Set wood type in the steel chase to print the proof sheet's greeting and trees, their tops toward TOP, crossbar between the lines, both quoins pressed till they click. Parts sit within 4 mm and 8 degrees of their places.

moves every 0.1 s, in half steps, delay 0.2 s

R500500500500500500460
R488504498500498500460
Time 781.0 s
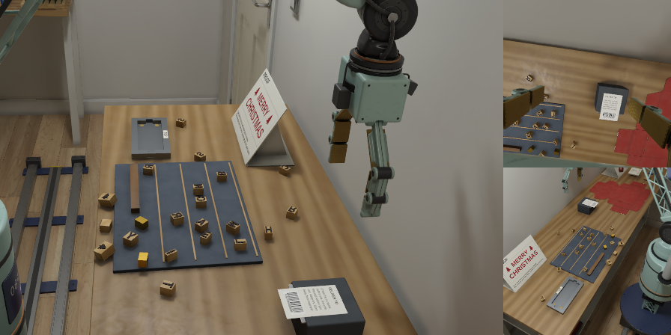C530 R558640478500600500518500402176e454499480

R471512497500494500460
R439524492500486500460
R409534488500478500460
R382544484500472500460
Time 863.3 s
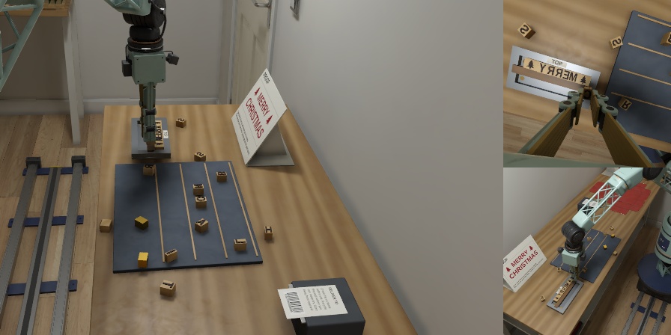C530 R441684606501600499527499404017e412545506

hold
hold
hold
R500510500
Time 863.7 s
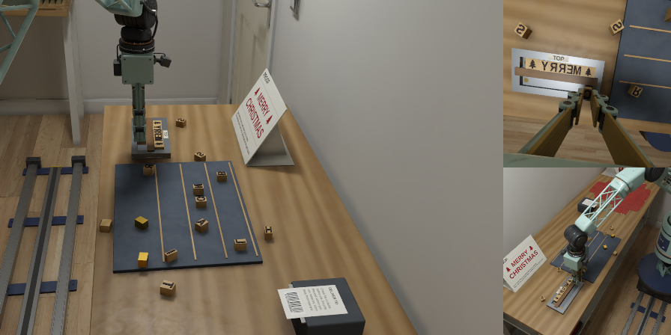C530 R437685608500600500517500401017e410545507

R500520500
R500522500
R501512498
R504504498500502500500
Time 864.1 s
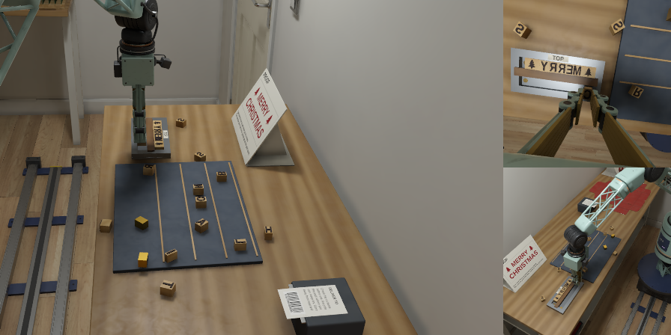C530 R437687608500600500517500401017e410546508

R506502499
R506504499
R503506497
R501510496
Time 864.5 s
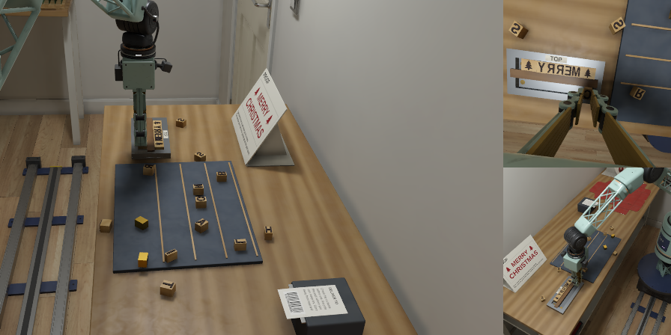C530 R437689608500600500516500401017e411547508

R501514496
R500512497
R500510500
hold
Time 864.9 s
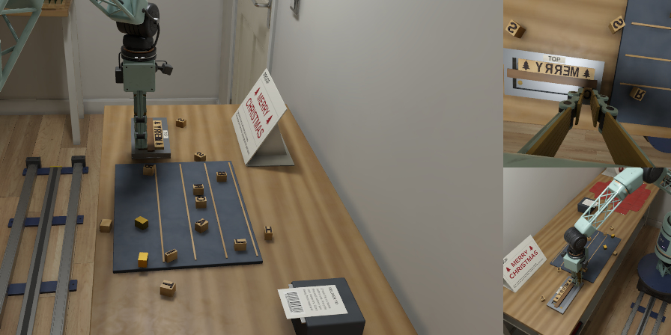C530 R438690607500600500516500401017e411547508

hold
hold
R500500500500500500515
R500498500500500500507
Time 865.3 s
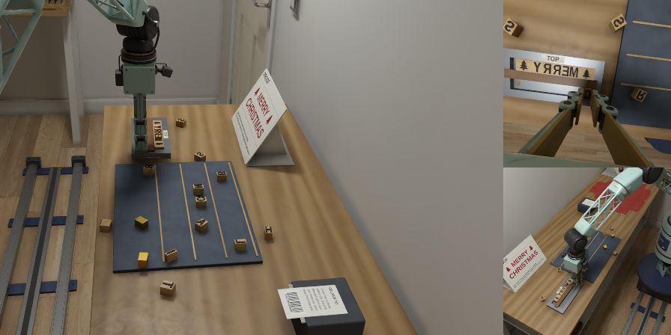C530 R438692607500600500516500401017e411547509

R500496500
R500494500
R500492500
R501488498
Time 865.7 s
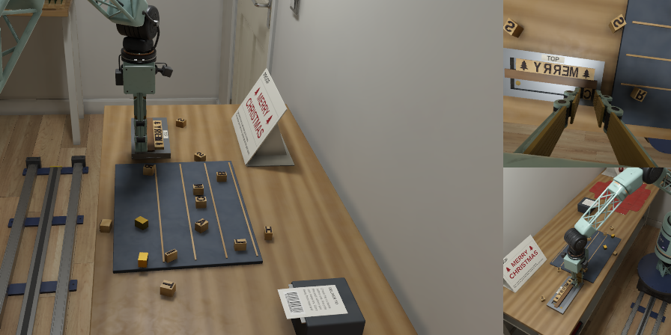C530 R438691607500600500516500401028e411547509

R509482489
R522480476500500500521
R549482449500502500500
R572490424
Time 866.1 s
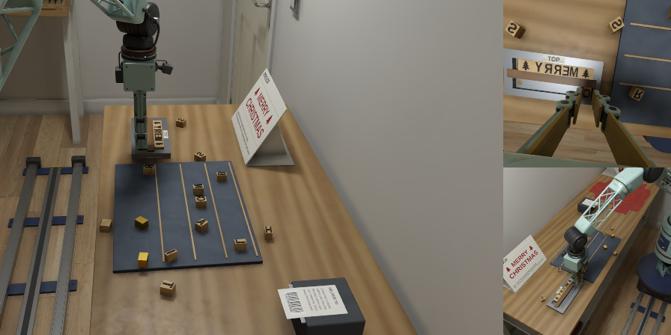C530 R438689606500600500516500401024e411546507

R591496404499504502500
R599498397499504502500
R601500394497504500500
R600498393497504500500
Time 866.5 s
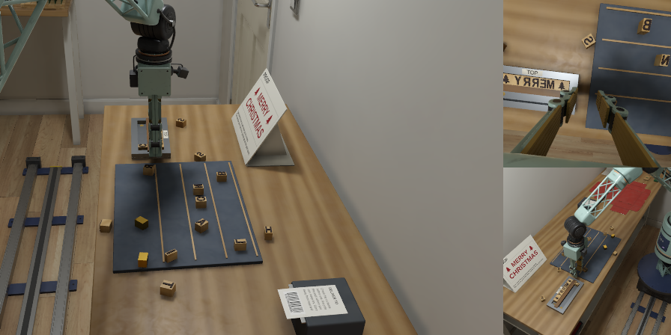C530 R452687592500600501515501401045e418538498

R601498394498506499500
R603498393
R601500394496504499500
R600500393496504499500
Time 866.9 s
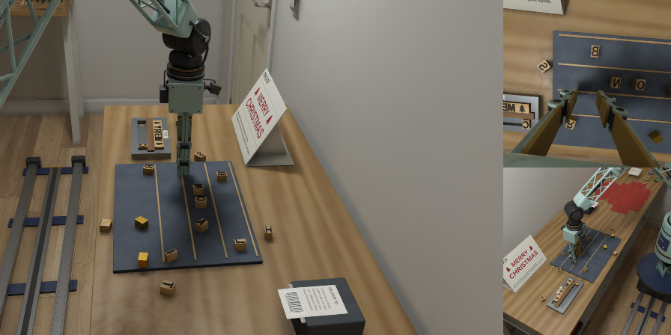C530 R470686573499600501512501401045e430531486

R601502394496506499500
R601500394
R601500394497504497500
R599500395497504497500
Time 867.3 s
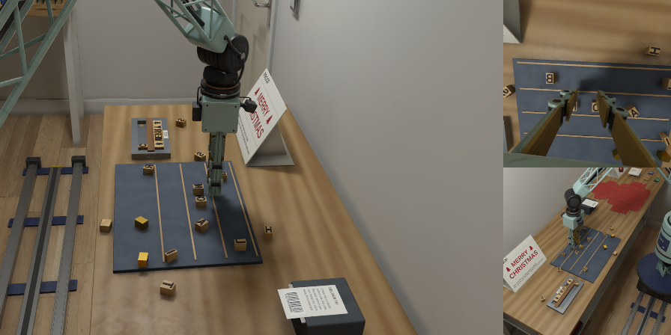C530 R494686549499600502508502400045e442527474

R591502404495506496500
R580508418
R555510445
R532510470497502497500
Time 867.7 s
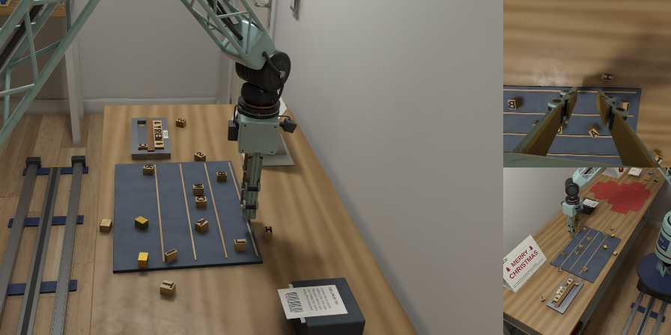C530 R515687527499600502505502400045e453525462

R510506490
hold
R499502502
hold
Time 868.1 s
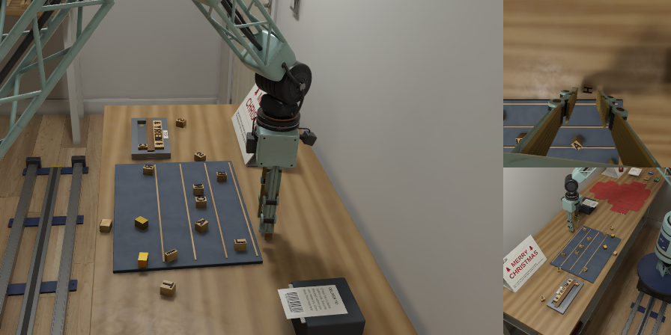C530 R523688519499600501504501400045e458526458

R500502500498500499491
R500512500
R500522500
R500526500
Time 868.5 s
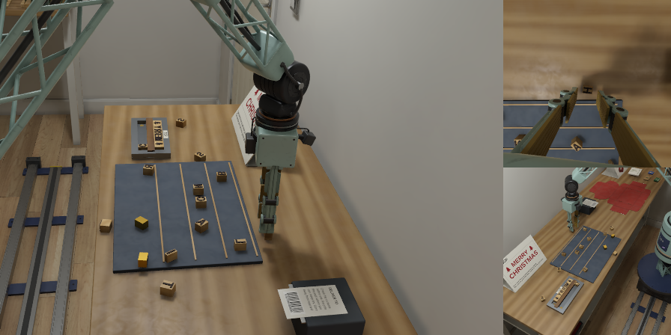C530 R523688519500600500504500400045e458526459

R499520502
R499512502
R500506500500498500481
R500502500
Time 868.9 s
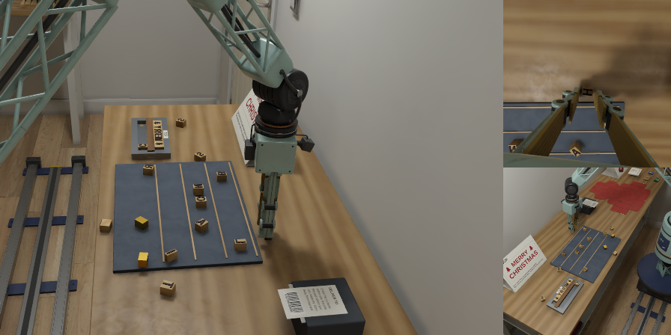C530 R523693519500600499504499400036e460528460

hold
hold
R500492500
R499478502
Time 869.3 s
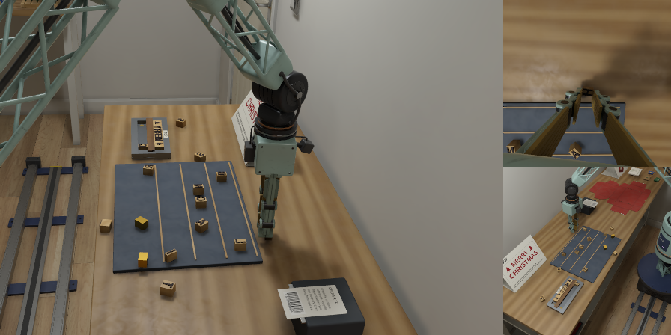C530 R523694519500600499505499400024e460528461

R494458508500504500490
R485448519500508500500
R462456544500520500500
R439474569500530500500
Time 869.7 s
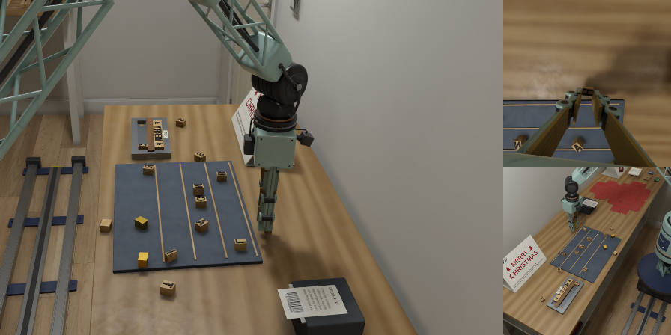C530 R522688520500600500503500400024e458526459

R421490591499538502500
R412496601499542502500
R409500606502544501500
R407502605502544501500
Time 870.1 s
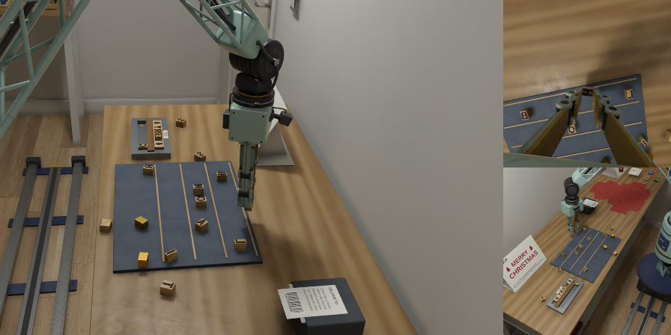C530 R508682535501600499480499402024e449524464

R407500605504544501500
R409502606503544503500
R409500606503544503500
R410502605503544503500
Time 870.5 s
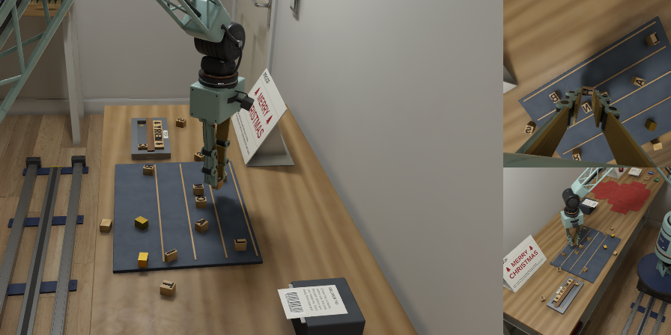C530 R489683557501600498449499414024e439527477

R407502605504544501500
R410502605504544501500
R410502605504544501500
R409502606504544501500
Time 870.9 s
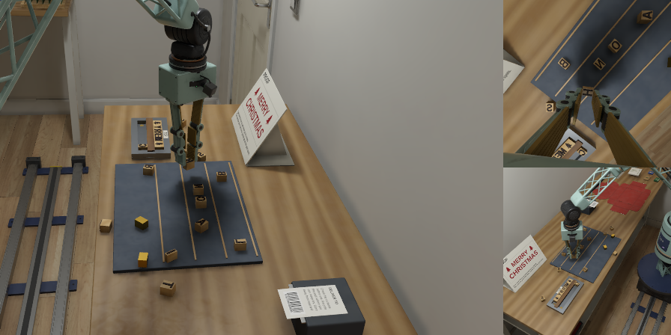C530 R470682579501600498424499434024e428533489

R407500605504544501500
R410502605504542501500
R417506595503538503500
R430508580503534503500
